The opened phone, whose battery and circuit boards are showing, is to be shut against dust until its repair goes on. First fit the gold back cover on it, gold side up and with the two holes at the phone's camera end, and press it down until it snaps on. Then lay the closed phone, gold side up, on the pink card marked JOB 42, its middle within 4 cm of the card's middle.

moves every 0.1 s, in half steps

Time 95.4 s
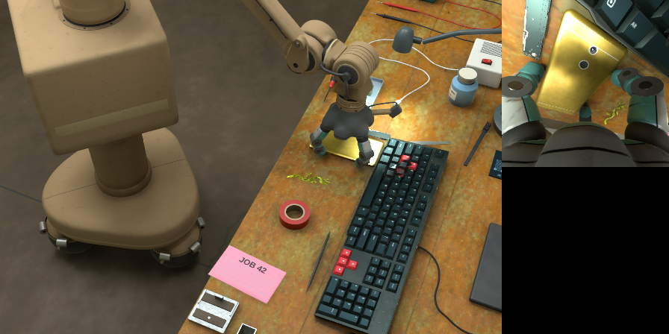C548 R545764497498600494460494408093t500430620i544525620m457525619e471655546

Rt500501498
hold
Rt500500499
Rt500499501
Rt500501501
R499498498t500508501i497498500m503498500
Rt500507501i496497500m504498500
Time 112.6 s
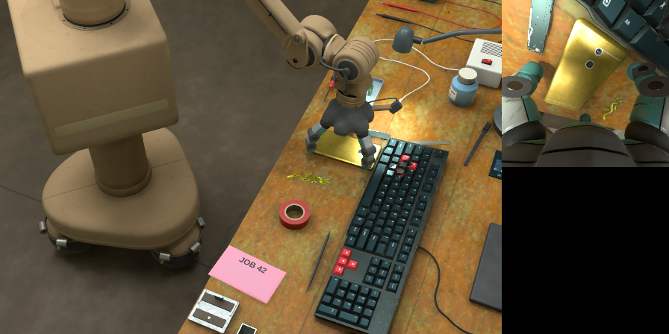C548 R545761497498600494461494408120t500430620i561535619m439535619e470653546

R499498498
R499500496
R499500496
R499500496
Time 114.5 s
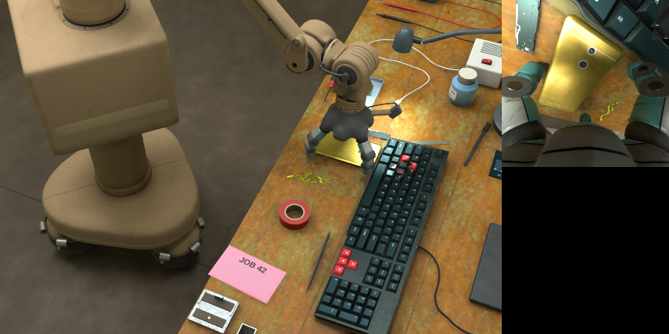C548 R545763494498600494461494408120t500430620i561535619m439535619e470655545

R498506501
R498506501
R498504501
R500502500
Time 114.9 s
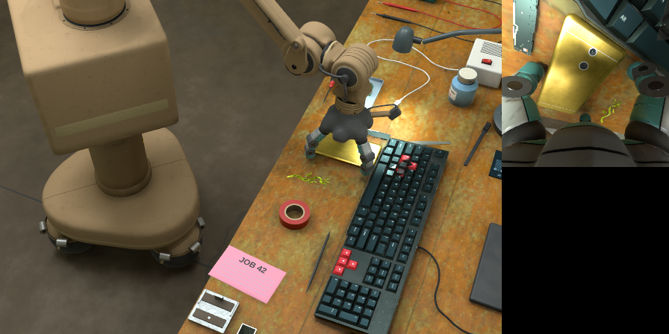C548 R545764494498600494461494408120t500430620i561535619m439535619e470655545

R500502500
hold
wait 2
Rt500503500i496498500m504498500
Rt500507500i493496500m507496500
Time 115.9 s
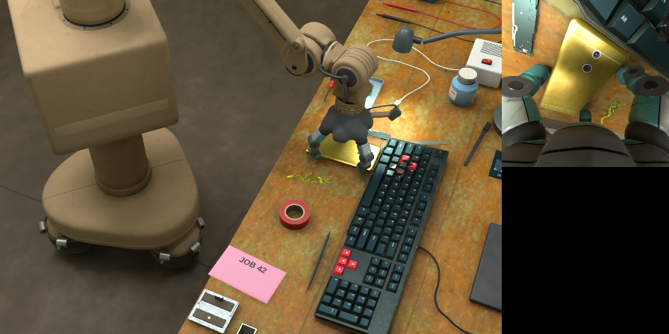C548 R545764494498600494461494408097t500435620i548528619m452528619e470655545

Ri489494500m510494500
Ri490494500m510494500
Ri501500500m510494500
Rm511494500
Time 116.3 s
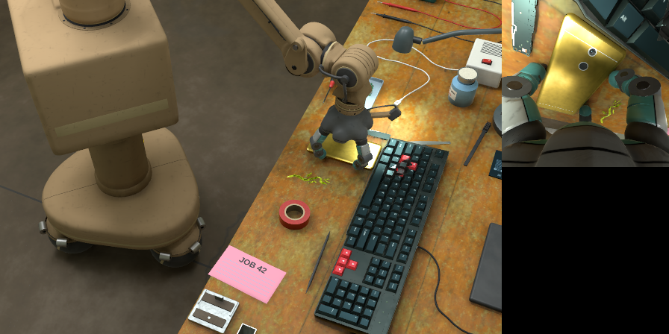C548 R545764494498600494461494408087t500432620i541524620m461523620e470655545

Rt500501500i498499500m502499500
Rt500505501i493496499m503498499
Rt500507501i490494498m505497497
Rt500507501i491495498
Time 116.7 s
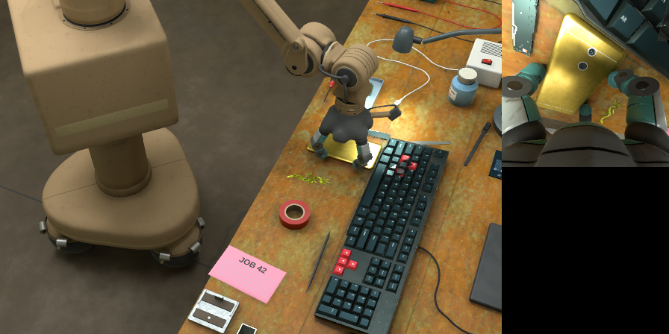C548 R545764494498600494461494408083t500432620i539522619m463522620e470655545

Rt500508501i492495498m507496498
Rt500509501
hold
Rm505497498
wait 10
Rm505496498
Rm505496498
Rm505496498
Rm504496498
Rm504495498
Rm504495498
Rt500508501m504495499
Rm504495499
Rm504495499
Rm504495498
R498500501m504495498
R497500502m504495498
R495500503i494496498m504495498
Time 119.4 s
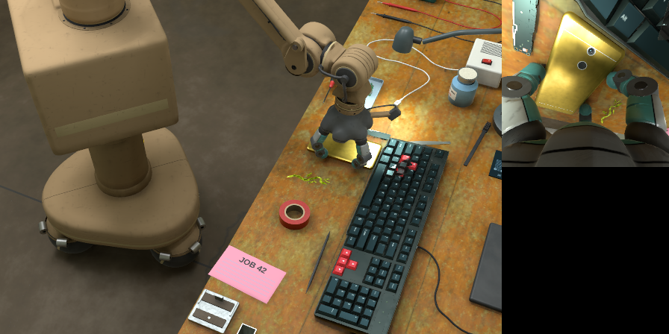C548 R544764495498600494461494408082t500432620i538522619m463521619e470655545

R493500505m504495498
R491500504m503495499
R489500505m503495499
R486500505m503495499
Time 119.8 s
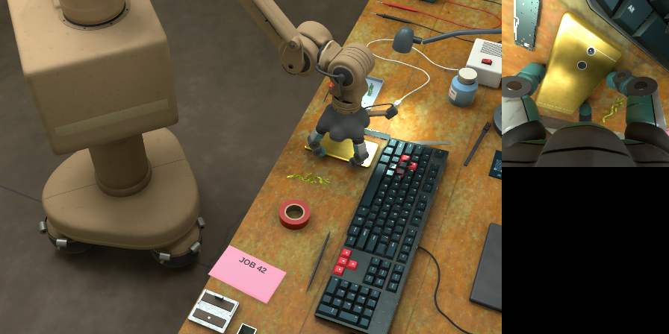C548 R543764495498600495460494408082t500432619i537522619m464521619e469654545

R485500506m503495499
R483500507m503495499
R483500507m503495499
R481500508i495497499m503495499
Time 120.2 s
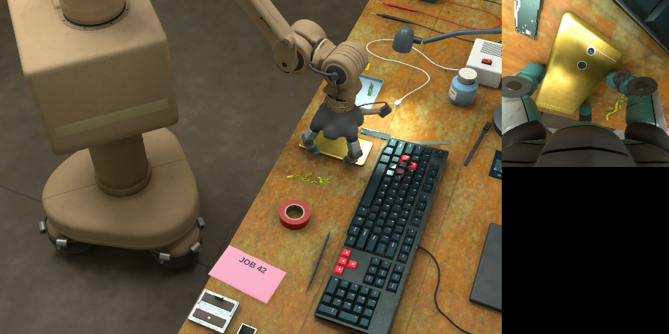C548 R540764497498600495460494408082t500432619i537522619m464521620e468651545

R478500507m503495499
R478500507500502500500m503495499
R477500509i495496498m503495498
R478500510i495496498m503495498
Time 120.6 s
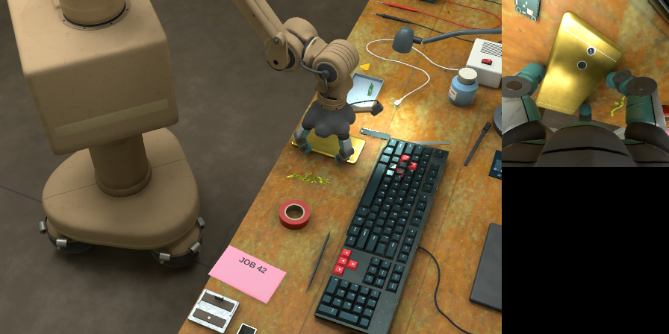C548 R535764498498600495460494409081t500432619i537522620m464521620e467648546

R478500510i495497498m503495498
R478500510m503495499
R477500509m503495499
R477500509i496497499m503495499
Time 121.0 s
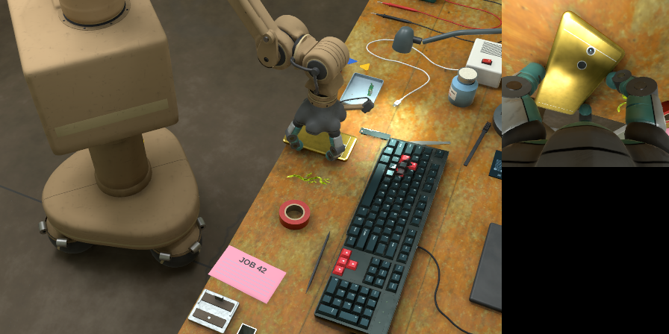C548 R531764501498600495460494409081t500432619i537521619m464521619e465646547

R478500507i496497499m503495499
R480500509i496496499m503495499
R480500509i496496499m503495499
R481500508i496496499m503495499
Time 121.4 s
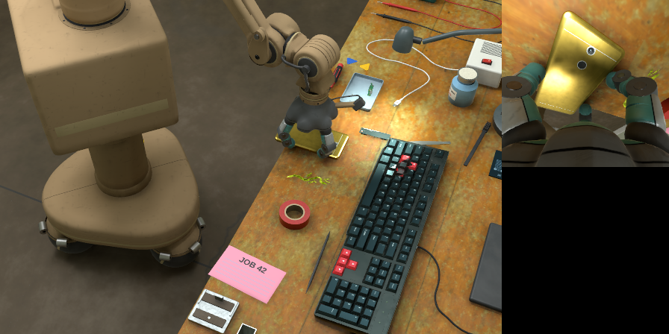C548 R526764502498600495460494409081t500432619i537521620m464521620e464643547

R483500507i496496498m503495498
R484500509i496496498m503495498
R486500507498502501500i496496498m503495498
R489500505t499508501i496496499m503495499
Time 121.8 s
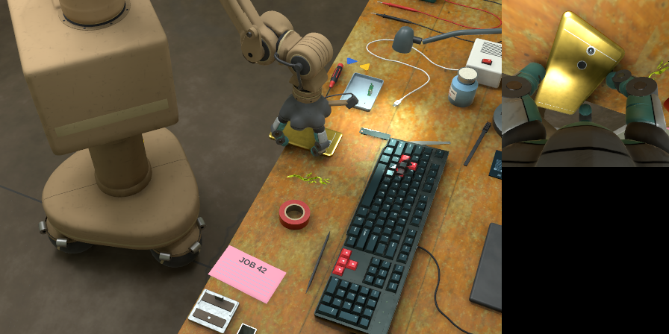C548 R523764504498600494459494409081t500432619i537521619m464521619e462641548

R491500504t499508501i496496499m503495499
R492500503t499508501i496496499m503495499
R494500502i496496498m503495498
R497500502t499508501i496496498m503495498
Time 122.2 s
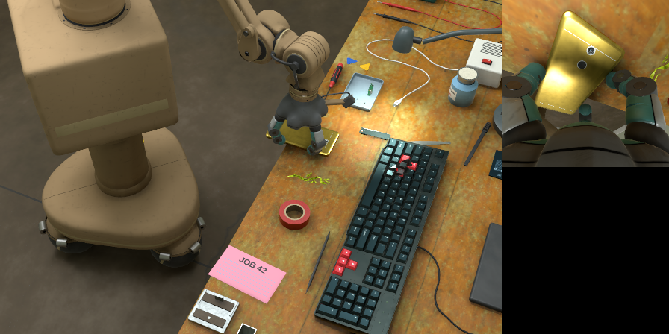C548 R522764504498600494459494409081t500432619i537521620m464521620e462641548

Rt500506501i498497499m501497499
R498500501i498497499m501497499
Rt500507501i498497499m501497499
Ri498497499m501497499
Ri498497499m501497499
Rt500499501i504503501m496503501
Rt500500501
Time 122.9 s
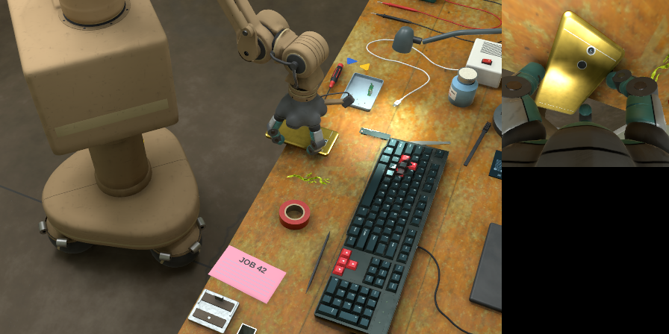C548 R521764505498600494459494409084t500431620i538522620m463522620e462641548

Rt500501502
Rt500501502i504503501m496503501
Rt500499501i504503501m496503501
Rt500496499i504502500m496502500
Rt500492498i503502500m497502500
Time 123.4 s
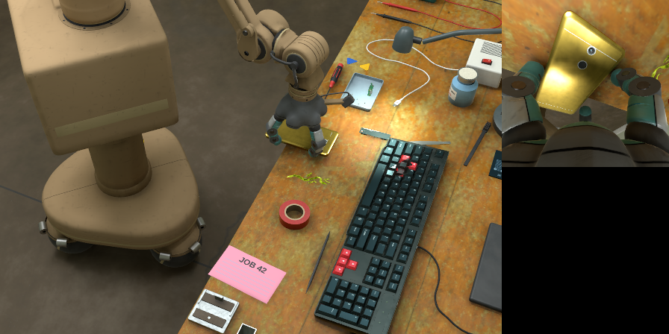C548 R521764505498600494459494409093t500429621i543525621m457525621e462641548

Rt500491497i503502500m497502500
Rt500496499i503502500m497502500
Rt500501500m497502500
Ri503502500m497502500
Ri503502499m497502499
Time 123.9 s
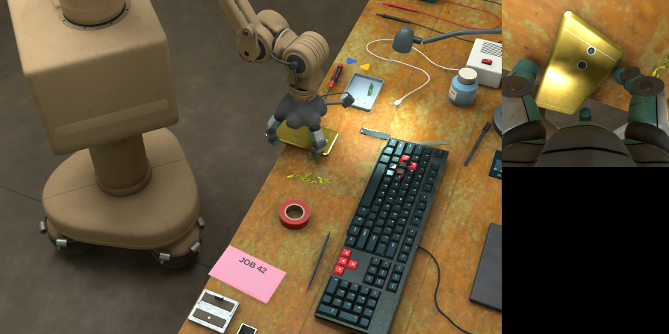C548 R521764504497600494459493409103t500424619i547527621m453527621e462641548

hold
Rt500501500i502501499m497502499
Ri503502499m497502499
R500498500
R500496500m498501500
R500494500
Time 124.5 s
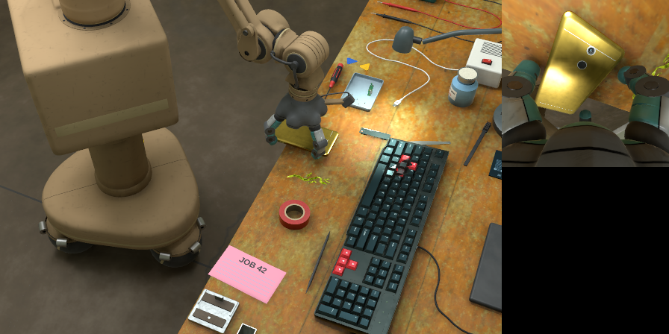C548 R521764504497600494459493409108t500425619i551530619m449529619e462640548

R500494500
R500494500
R500492500
R498490501
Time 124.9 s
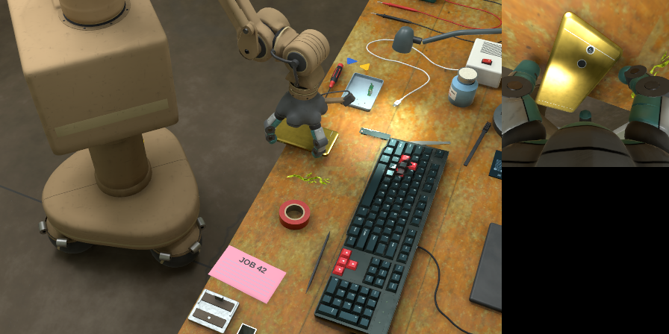C548 R522762504497600494459493409108t500425619i552530619m449530620e461640548

R498490501
R500492500
R500492500502498499500
R498490501502494499500
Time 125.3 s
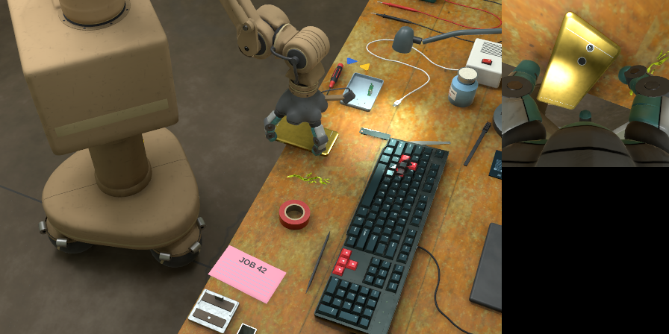C548 R522761505498600494459494409109t500425619i552530619m449530620e461638549

R498490501502492499500
R498492501502490499500
R497492502502488499500
R495492503502484499500
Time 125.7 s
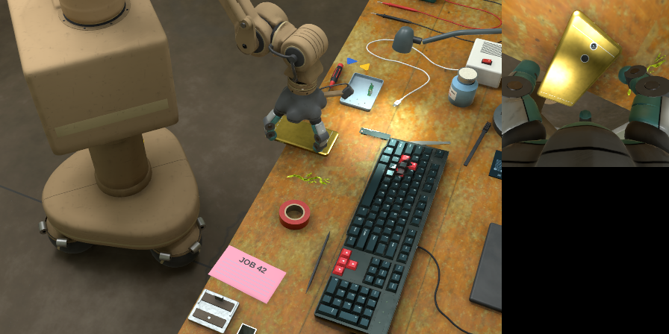C548 R521759505499600495466495406109t500425619i552530619m449530620e459637549

R495494503503482501500
R495494503504478499500
R495496506504476499500
R493496507504476499500
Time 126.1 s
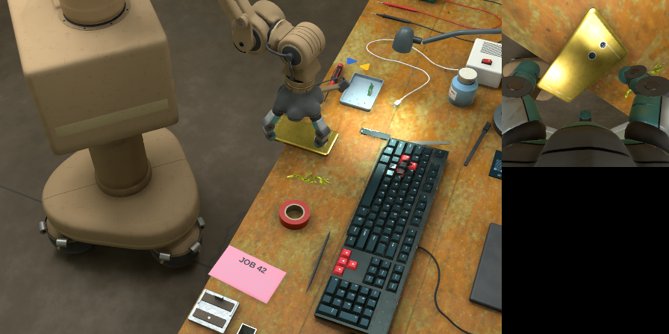C548 R520758506500600498480498402109t500425619i552530619m449530620e458636549

R493496507504474499500
R490498507504472499500
R488498508507470500500
R488498511507468500500
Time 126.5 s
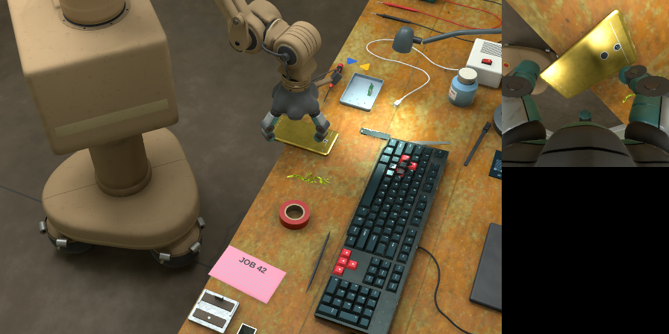C548 R518758507500600501500501400109t500425619i552530619m449530620e457635549

R488500511506466501500
R489500512506466501500
R489500512506466501500
R486500512507466503500
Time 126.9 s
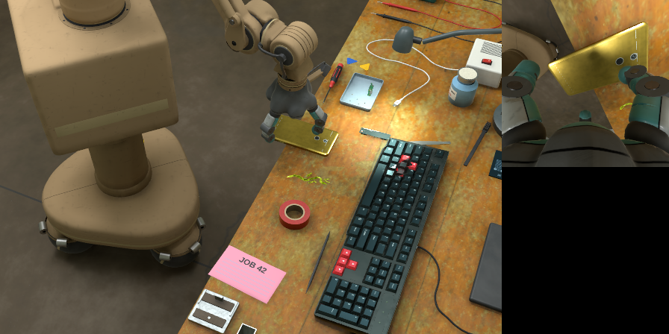C548 R516758510499600505524505403109t500425619i552530619m449530620e457634549

R486502512507466503500
R488502511507464503500
R488502511507464503500
R489502512507466503500
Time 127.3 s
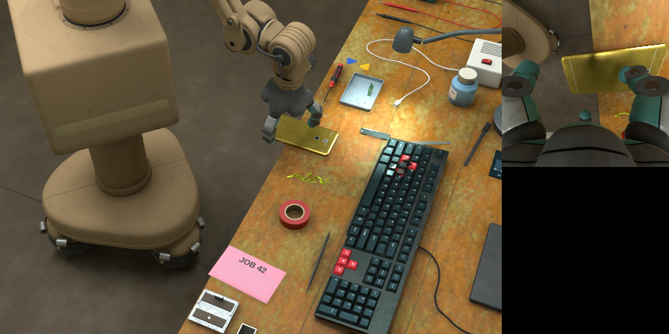C548 R513758512495599509548510413109t500425619i552530619m449530620e457634549

R491502511505466504500
R491502508505468504500
R491502508505468504500
R490502507503470505500
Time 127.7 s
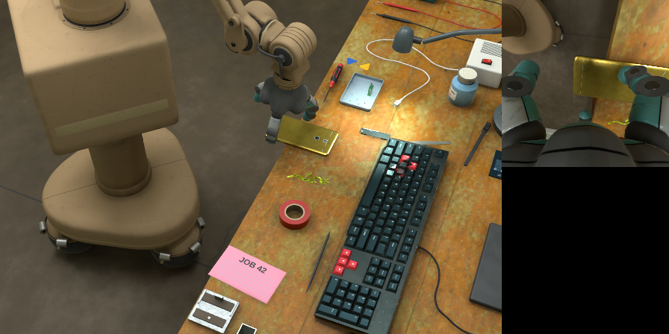C548 R511759514491599511567515427109t500425619i552530619m449530620e457635549

R493502507503472505500
R495502506502474503500
R495502503502474503500
R497500502502476503500
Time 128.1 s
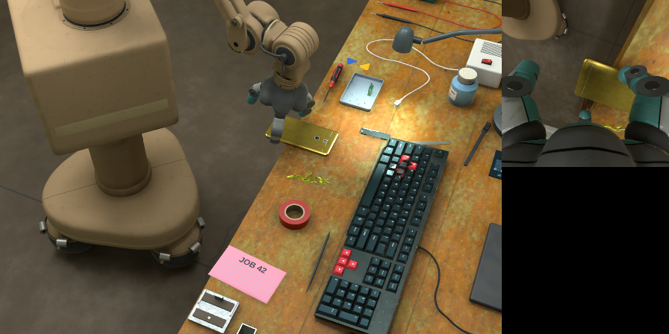C548 R510759515486598511579518442109t500425619i552530619m449530620e458636549

R497500502502480503500
R499502503502482503500
R499502503502484503500
R500502500501486502500
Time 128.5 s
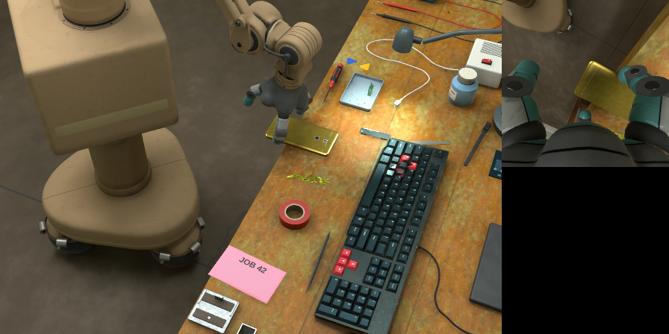C548 R510759516482598510586521453109t500425619i552530619m449530620e459637550

R498500501501490502500
R498500501501492502500
hold
R500500500500498500500
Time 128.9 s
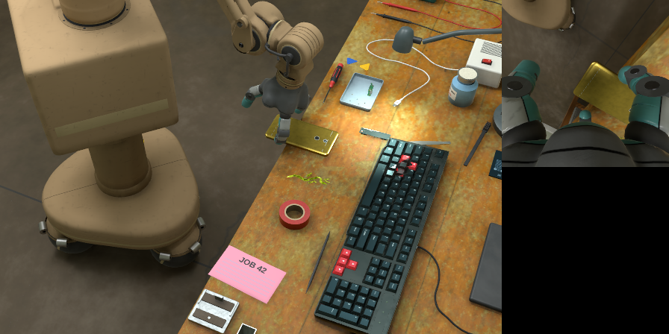C548 R510760516481598510588522459109t500425619i552530619m449530620e460637550

hold
hold
Rt500510502
hold
Rt500510502
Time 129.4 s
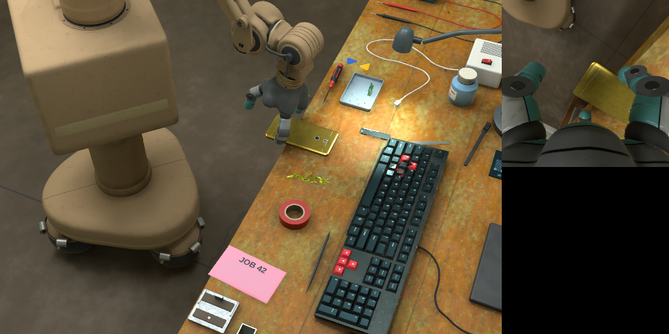C548 R510760516481598510589522459103t500433621i552530619m449530620e460637550

Rt500510501
Rt500510501
Rt500510501
Rt500510500
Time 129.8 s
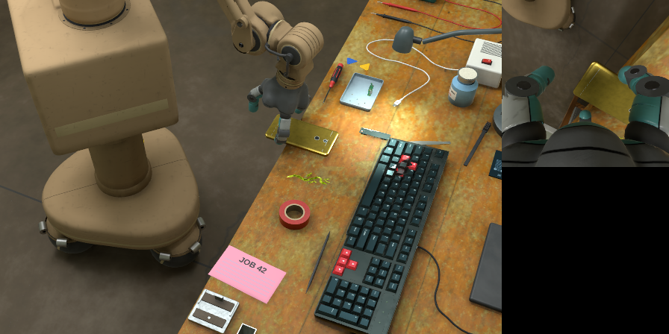C548 R510760516481598510589522459096t500444622i552530619m449530620e460637550

Rt500509500
Rt500509499
Rt500508500
Rt500507500
